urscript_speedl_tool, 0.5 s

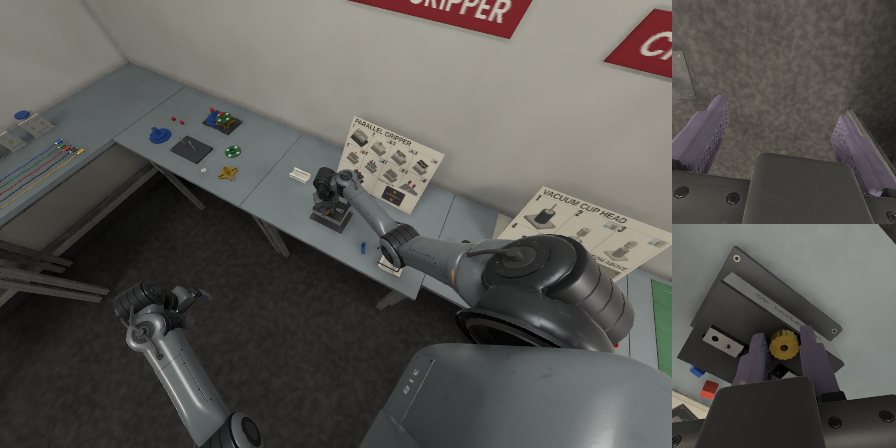R -38 829 484, 0 100 0, -95 -1 -33, 29. L -440 735 74, 0 100 0, 64 0 77, 94. Base. Camera 1792, 0 89 45, 100 0 0

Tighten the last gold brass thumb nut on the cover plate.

speedl(in_tool([0.000, 0.000, -0.001, 0.00, 0.00, 0.16]), a=5) # right
rq_move(254) # right
speedl(in_tool([0.000, 0.000, 0.000, 0.00, 0.00, 0.00]), a=5) # left
rq_move(0) # left
set_base([0.000, 0.000, 0.000])
